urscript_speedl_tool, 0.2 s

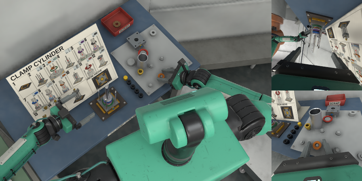R 178 1412 742, -73 57 38, 47 0 89, 41. L -166 1298 537, 72 21 66, -67 0 74, 110. Base. Camera 1436, 4 91 42, 100 -4 0

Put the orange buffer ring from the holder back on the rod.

speedl(in_tool([-0.002, 0.000, 0.001, 0.00, 0.00, 0.00]), a=5) # right
rq_move(164) # right
speedl(in_tool([0.000, 0.000, 0.000, 0.00, 0.00, 0.00]), a=5) # left
rq_move(1) # left
set_base([0.000, 0.000, 0.00])
